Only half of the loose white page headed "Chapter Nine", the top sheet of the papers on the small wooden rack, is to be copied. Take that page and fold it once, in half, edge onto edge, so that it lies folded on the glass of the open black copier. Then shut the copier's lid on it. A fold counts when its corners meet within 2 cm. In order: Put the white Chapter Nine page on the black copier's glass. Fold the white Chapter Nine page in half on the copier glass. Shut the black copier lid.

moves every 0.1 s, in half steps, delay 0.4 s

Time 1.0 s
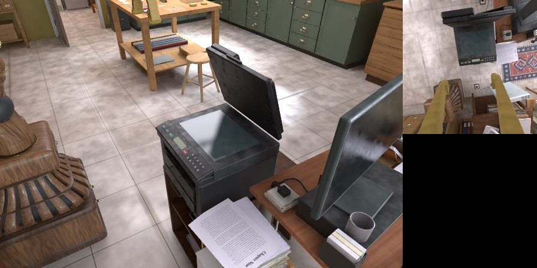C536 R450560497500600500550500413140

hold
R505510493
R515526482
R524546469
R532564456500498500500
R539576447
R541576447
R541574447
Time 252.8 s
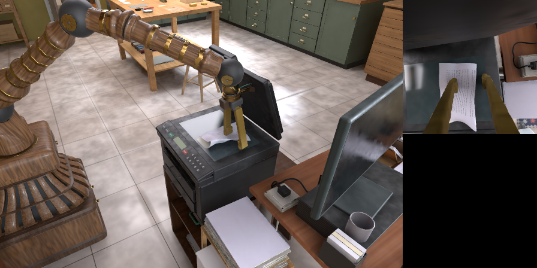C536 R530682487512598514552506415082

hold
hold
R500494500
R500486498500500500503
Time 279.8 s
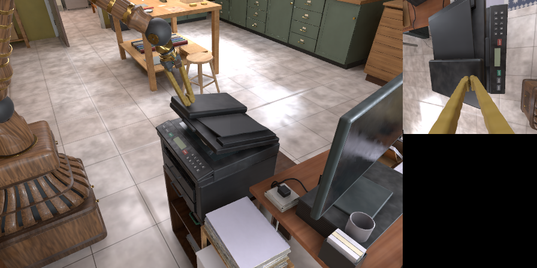C536 R480653516527595517423532444000

R494526497
R494522497
R494516497
R496510497
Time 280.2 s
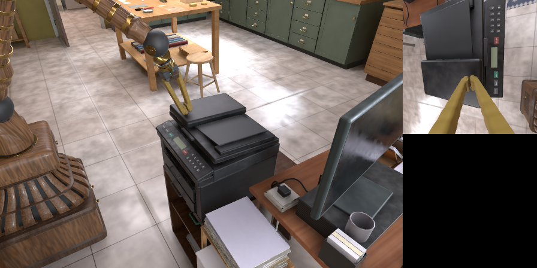C536 R477662514527595516423531444000

R500506498
R500506500
R500506500
R500506500
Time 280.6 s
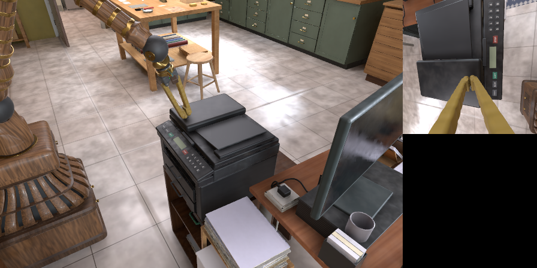C536 R476666514526595516423531444000

R500506500
R500508500
R500510500
hold
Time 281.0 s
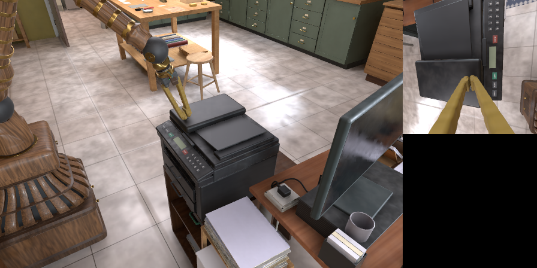C536 R476667514526595516423531444000

hold
R496492497
R489470492500500500540
R480442487500500500540
R472430484500500500540
R468432480500500500540
R465442477500500500540
R462446479500500500540
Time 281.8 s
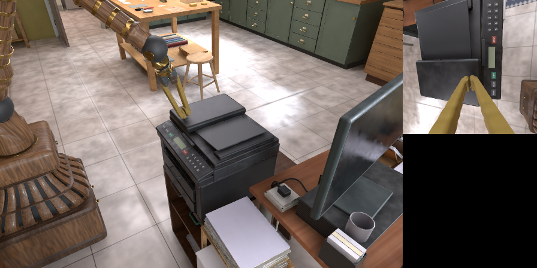C536 R475664513526595516423531444000

R462450479500500502540
R470460482498500502540
R481474489498500502540
R491488495500500502540
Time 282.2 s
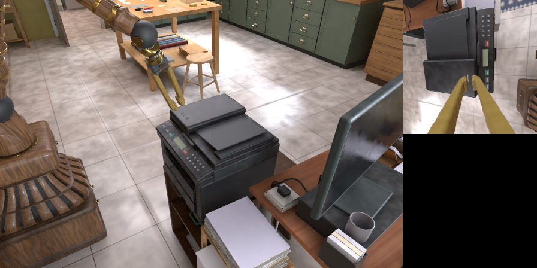C536 R468650509527595517423531444018

R498498498500500500540
R500500500500500500540
R500500500500500500540
R500500500500500500540
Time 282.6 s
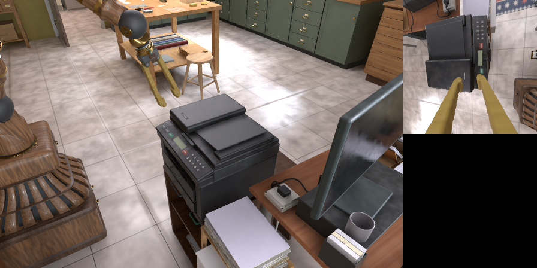C536 R461641505527595516423531444054

R500500500500500500540
R500498500500500500540
R500498500500500500533
hold
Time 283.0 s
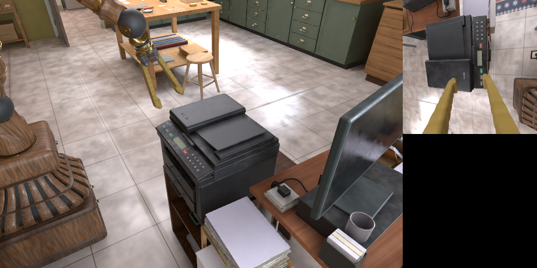C536 R461641505527595516423531444090

hold
hold
hold
hold
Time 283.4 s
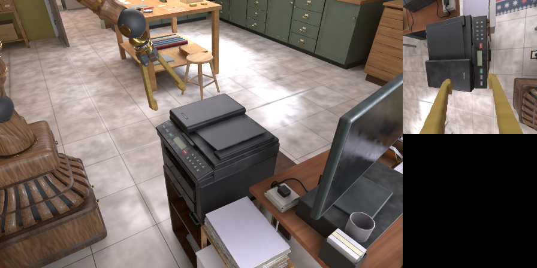C536 R461641505527595516423531444126

hold
hold
hold
hold
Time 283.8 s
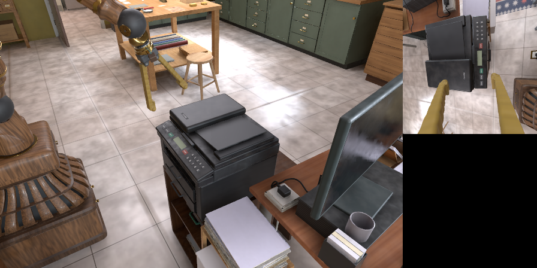C536 R461641505527595516423531444140

hold
hold
hold
hold
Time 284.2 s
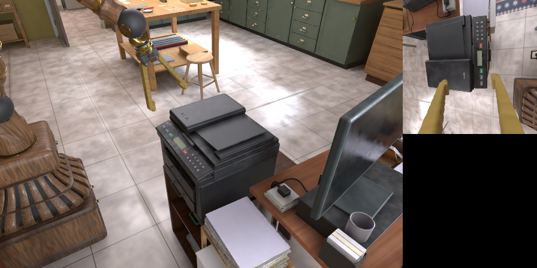C536 R461641505527595516423531444140

hold
hold
hold
hold
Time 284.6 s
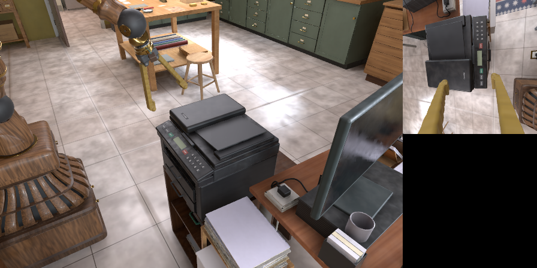C536 R461641505527595516423531444140

done
